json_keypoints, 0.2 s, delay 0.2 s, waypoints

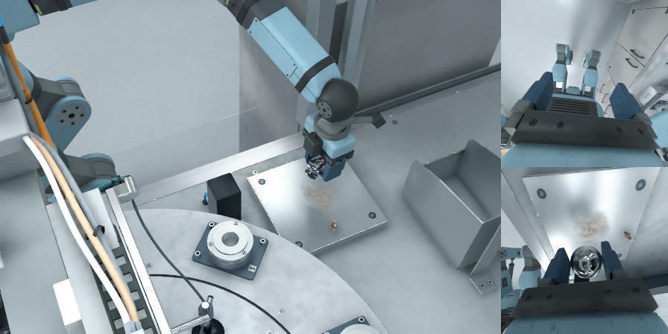R 594 -680 936, -5 -1 -100, 11 -99 0, 52. L 432 -18 1259, 0 0 -100, 0 -100 0, 94. Camera 125 -1321 1928, 27 55 -79, 91 -42 1
{"right": {"points": [600.2, -679.3, 1055.8, 589.6, -644.0, 936.1, 597.8, -715.8, 936.0]}, "left": {"points": [432.2, -18.5, 1378.5, 432.1, -75.4, 1258.5, 432.2, 38.6, 1258.6]}}

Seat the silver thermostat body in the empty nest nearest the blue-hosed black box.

{"right": {"points": [544.6, -661.9, 1105.3, 561.5, -632.3, 986.1, 553.2, -694.1, 985.9]}, "left": {"points": [432.1, -18.0, 1378.6, 432.1, -75.0, 1258.6, 432.1, 39.0, 1258.6]}}
